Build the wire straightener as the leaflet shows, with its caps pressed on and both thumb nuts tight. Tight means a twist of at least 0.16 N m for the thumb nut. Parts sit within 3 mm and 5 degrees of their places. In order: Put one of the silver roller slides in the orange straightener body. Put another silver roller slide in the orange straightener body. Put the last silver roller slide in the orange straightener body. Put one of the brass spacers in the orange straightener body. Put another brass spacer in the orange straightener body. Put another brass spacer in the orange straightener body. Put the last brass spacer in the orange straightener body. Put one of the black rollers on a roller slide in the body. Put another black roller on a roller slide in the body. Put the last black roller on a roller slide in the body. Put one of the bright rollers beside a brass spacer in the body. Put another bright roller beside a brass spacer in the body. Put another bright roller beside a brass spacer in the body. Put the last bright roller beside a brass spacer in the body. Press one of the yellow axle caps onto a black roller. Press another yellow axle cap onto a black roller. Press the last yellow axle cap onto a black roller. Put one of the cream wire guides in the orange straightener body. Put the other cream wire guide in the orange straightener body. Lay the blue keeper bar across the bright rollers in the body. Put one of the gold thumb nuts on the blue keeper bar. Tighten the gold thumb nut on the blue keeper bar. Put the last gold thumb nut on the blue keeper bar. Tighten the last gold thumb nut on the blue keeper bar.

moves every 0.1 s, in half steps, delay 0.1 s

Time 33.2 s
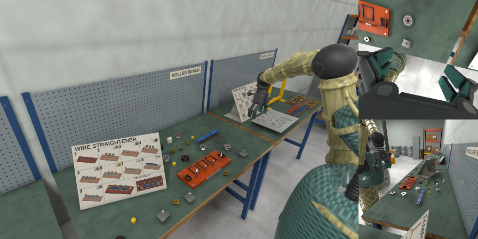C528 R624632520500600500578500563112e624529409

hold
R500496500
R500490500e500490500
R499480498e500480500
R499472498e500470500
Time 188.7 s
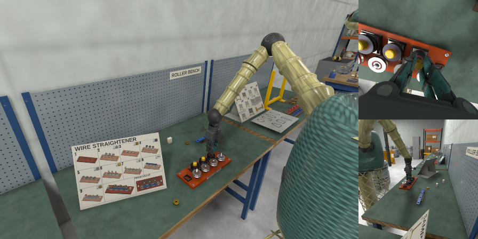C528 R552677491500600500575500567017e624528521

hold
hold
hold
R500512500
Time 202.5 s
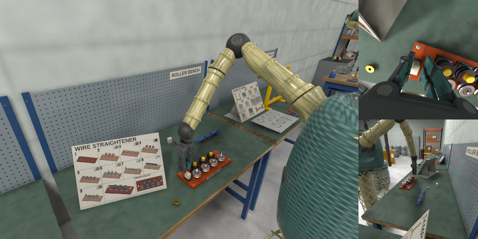C528 R510678455500600500571500570027e573528498

R475498573500466500500e535530541
R475504573500466500500e530534537
R475502573500464500500e528534534
R476502572502464499500e524534532
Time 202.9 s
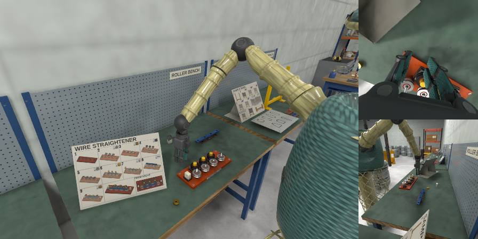C528 R505676470500600499551501586040e581533507

R475502573502464499500
R473504574500464500500
R475504573501466502500
R475500573501466502500e517534522
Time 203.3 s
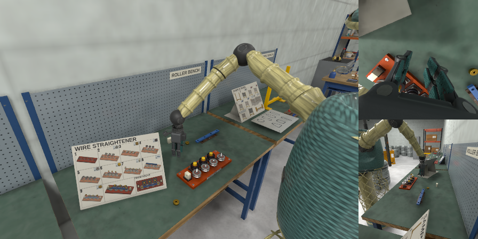C528 R499677486501600499525500597040e586541514

R476500572500464500500e515536521
R476502575500464500500e512534518
R475504573501464502500e507532514
R474504571501464502500e503534512
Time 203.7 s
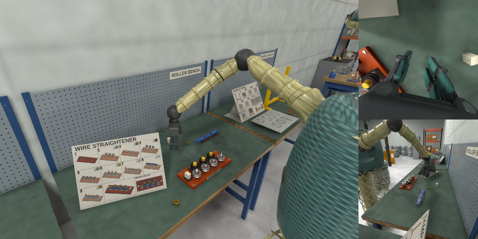C528 R494677503501600499499501600040e589549518

R474500571501466502500e502532511
R474500571501466502500e498532508
R475502573502464499500e495536506
R475504573502464499500
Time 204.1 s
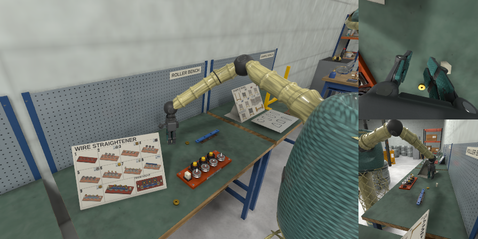C528 R488678519500600499472501596040e590556521

R476504572501466502500
R478508566501466502500
R479514558501470502500
R487522533501482502500
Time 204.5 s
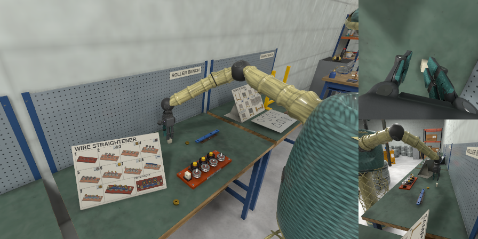C528 R483679535501600499448501585040e587564521

R496524508
R501514497
hold
hold
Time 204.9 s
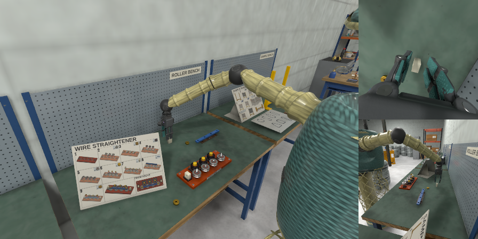C528 R481683540500600500441500581040e585568521

R499500498
hold
hold
hold
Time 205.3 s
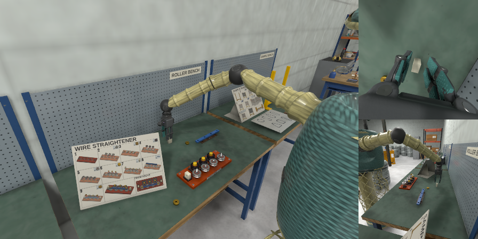C528 R481684540500600500441500581040e585568521

hold
R499516498500498500500
R498532497500496500500
R498534497e493526500
R499522498
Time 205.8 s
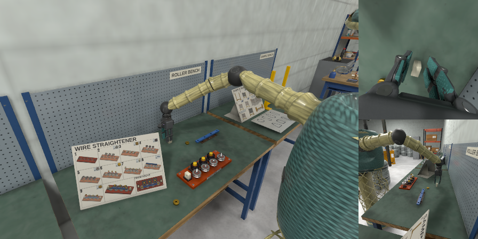C528 R481688539500600500440500580040e584570521

R503512501
hold
hold
R499498498500500500472
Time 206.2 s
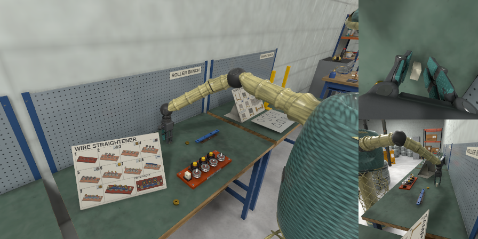C528 R481690539500600500440500580040e584573521

hold
hold
hold
R501498497
hold
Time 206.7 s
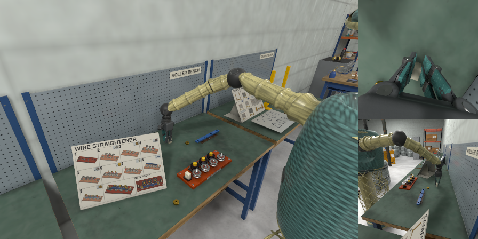C528 R481690539500600500440500580019e584573521

R500498500500500500490
hold
hold
hold
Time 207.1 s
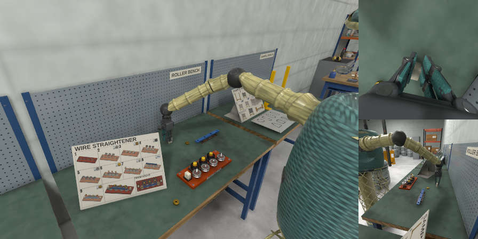C528 R481690539500600500440500580019e584573521

hold
R504476495502502499500
R510450493500506500500
R522434490500518500500
R538436484500530500500e545448513
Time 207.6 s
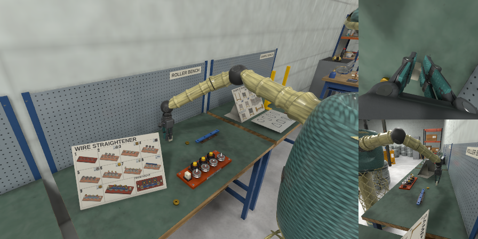C528 R482685539500600500441500581019e586569521

R550444478500534500500e555450516
R563458476499534498500e562452516
R570470471499536498500e561458514
R573478469499536498500e562462513
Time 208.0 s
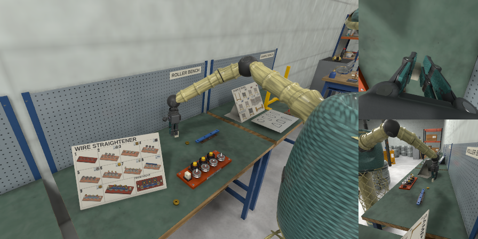C528 R494673534499600500465499594019e597557524

R574486466499536498500e561468511
R575492468499536498500e560472510
R575498468499536498500e559476508
R576498470499534498500e559480508
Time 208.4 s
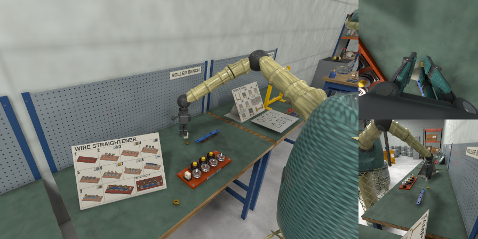C528 R510670527499600501492499600019e611550527

R578498469499534498500e561480507
R575498468499536498500e561484507
R574498466499536498500e559488505
R575500468499536498500e561490504
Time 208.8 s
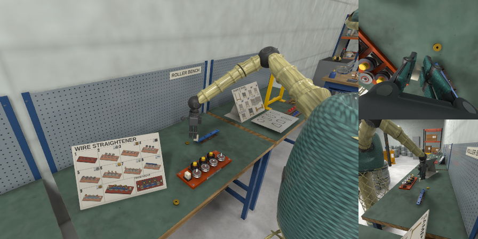C528 R527670521499600500519500598019e625545529

R576500470499536498500e563492503
R575498468499534498500e566498504
R575498468501534497500e567500502
R575500468502536499500
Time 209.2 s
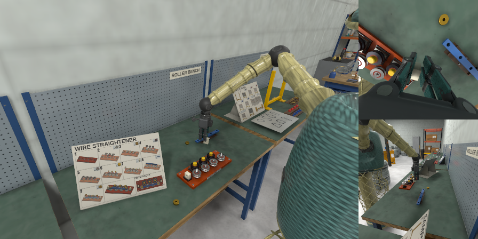C528 R544670514499600500544500590019e640544529

R575500468500536500500
R575500468499534498500e575512500
R572506470499532498500e570522500
R564516473501528497500e559524501
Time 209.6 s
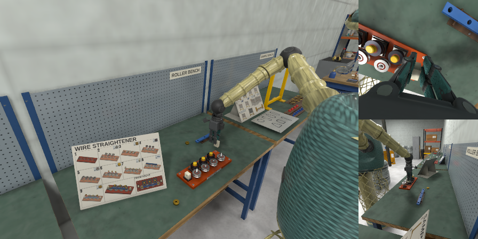C528 R560670507499600500566501575019e656545529

R541522482501518497500
R517522493
R503514498
hold
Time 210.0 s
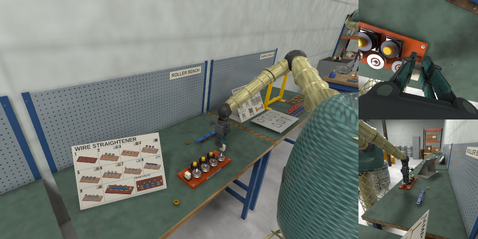C528 R568674504500600500574500567019e664549530

hold
hold
hold
hold
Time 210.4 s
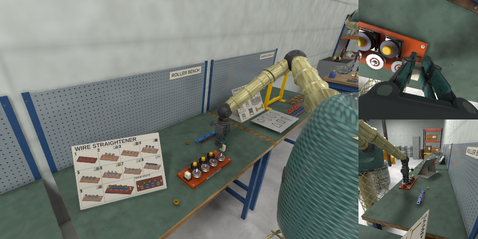C528 R568674504500600500574500567019e664549530

hold
R499526496
R500550493
R501548494e477518509
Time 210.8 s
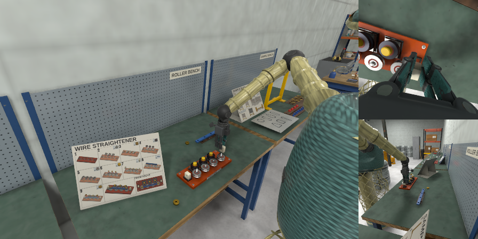C528 R568678504500600500574500567019e662549530

R501532497
R502520499
R502512499
R500506500500500500500
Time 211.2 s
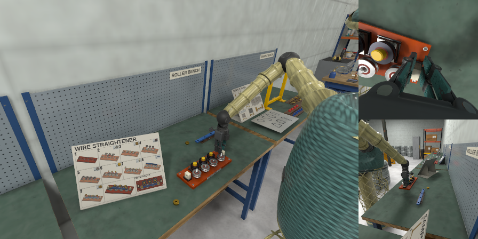C528 R568685503500600500574500567019e657552531

hold
hold
R499500498500500500510
R499500498500500500508
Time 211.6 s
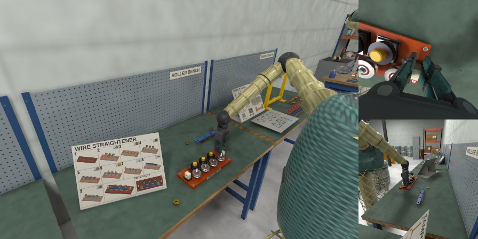C528 R568686503500600500574500567019e657552531

hold
hold
hold
hold
R500474500
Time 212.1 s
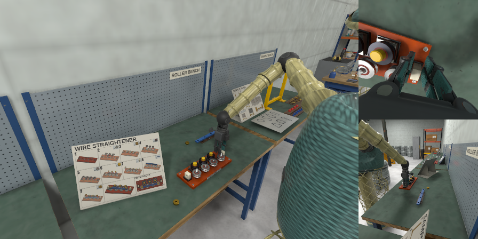C528 R568686503500600500574500567027e657552531

R499448503500496500500
R496438515500478500500e538486491
R494446533500456500517e533494492
R488470557500444500500e521496495
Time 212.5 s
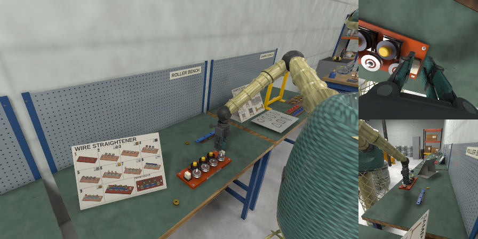C528 R568679504500600500572500570027e663550530

R485494573499442498500e503502501
R484506579501440497500e493508505
R484506579502440499500e491510504
R484506579500440500500e491510504
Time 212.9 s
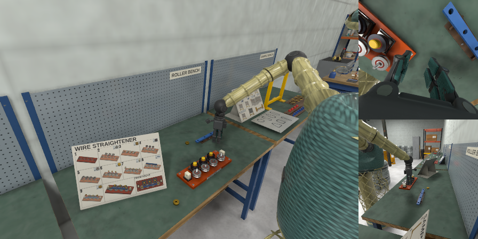C528 R564674520500600499532500595044e665551530

R485506578500440500500e486510505
R484504579501440502500e486510505
R484506579501440502500e485512506
R483506577501440502500e477512506
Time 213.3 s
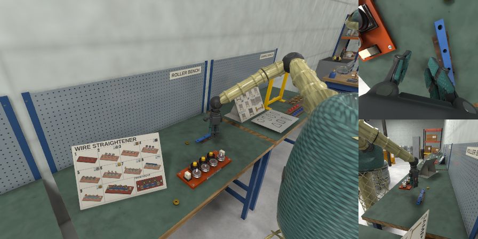C528 R561675538500600499486501599044e662553531

R484508576501440502500e477512506
R486512572503442501500e473516506
R488518564503448501500e473518506
R492524537500468500500
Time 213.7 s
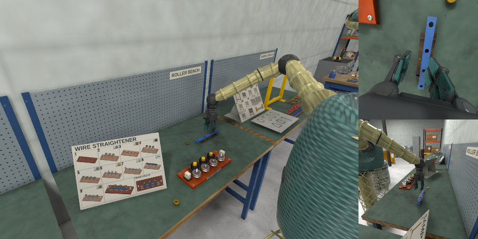C528 R558677555500600499444501583044e657556532

R498524511
R501514497
hold
hold
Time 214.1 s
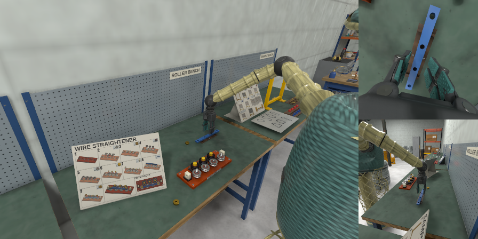C528 R557682560500600499433501574044e653558533

hold
hold
R499514498
R498530497
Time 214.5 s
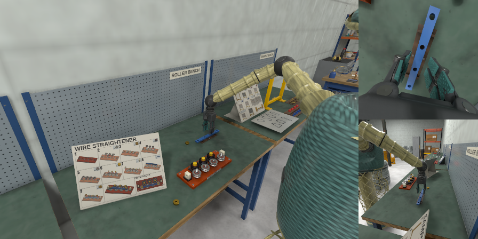C528 R557682560500600499433501575044e653558533

R498536497
R499534498
R502526499
R501516497e497510502
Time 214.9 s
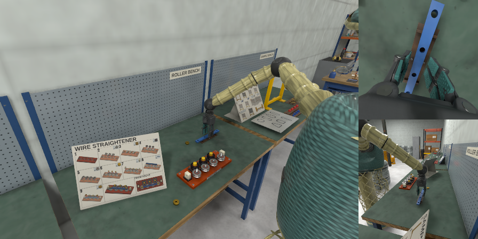C528 R556690559501600499433501575044e649560534

Re501508502
R499500498
hold
R499498498501500502471
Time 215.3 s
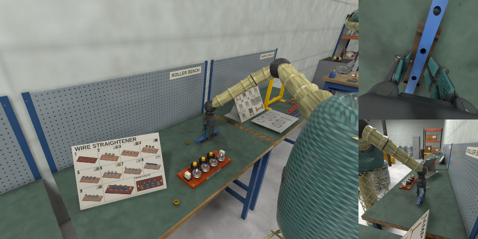C528 R556692559500600499433501575044e648561534

hold
hold
hold
hold
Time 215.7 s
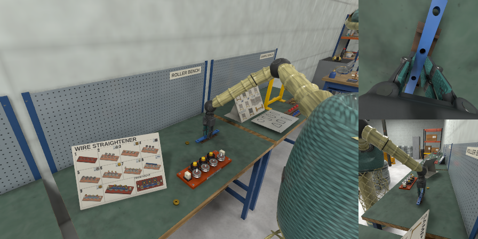C528 R556692559500600500433500575023e649561534

hold
R499472496
R498444487
R496422466e536472492
R494416441e535470491
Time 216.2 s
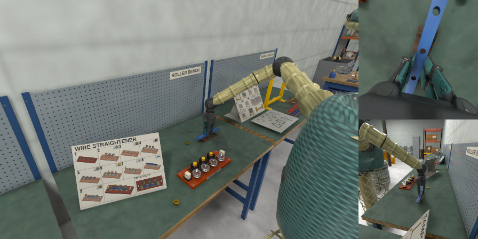C528 R556684558499600500433499575023e652559533

R491428419e525470490
R489446403e512474492
R488464394e498476494
R488478390499500498500e487476495
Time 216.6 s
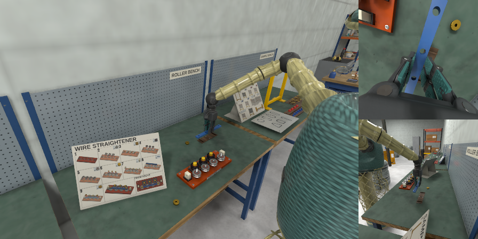C528 R555671543499600501433499575023e658552531

R489490389e475480495
R488494390e468478495
R488496390e459474494
R486496388e455476494
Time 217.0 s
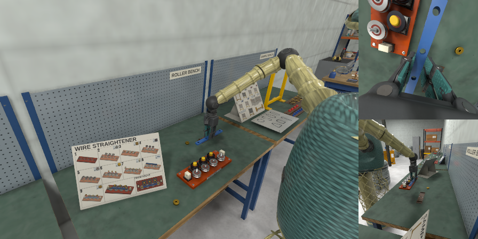C528 R552668516500600501434499575023e653547530

R488496387e446474491
R488498387e440474490
R486498388e434478489
R488498390e428480486
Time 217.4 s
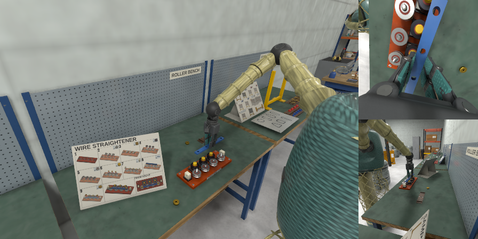C528 R549668492500600501433500575023e641541528

R489504399e425482486
R489512410e428490486
R492520442e446502491
R499524474e469508497
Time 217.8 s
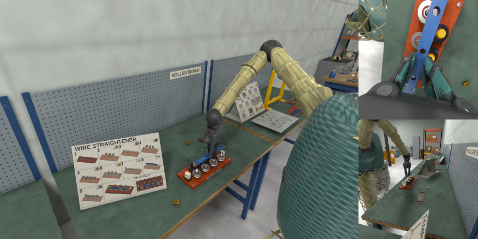C528 R547670471500600500433500575023e625537525

R500516493e486512500
hold
hold
hold
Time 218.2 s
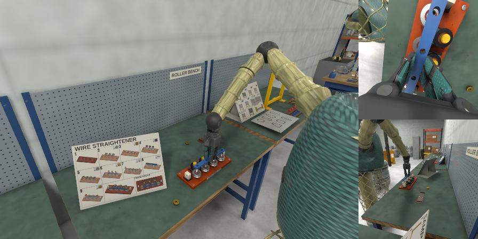C528 R547673470500600500433500575023e621538525

hold
hold
R499504496
R498508489
